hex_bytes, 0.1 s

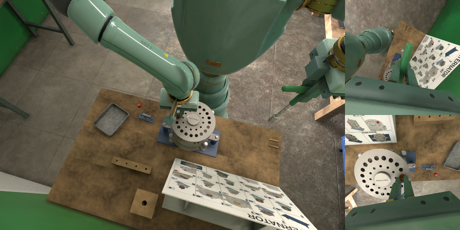R 22 605 278, 0 100 0, -100 0 9, 9. L 316 403 238, -1 100 0, -5 0 -100, 14. Base. Camera 1574, 0 91 41, 100 0 0

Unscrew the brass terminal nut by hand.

8068047FF8007FF6B3FFF800800800800800800FFF800800800
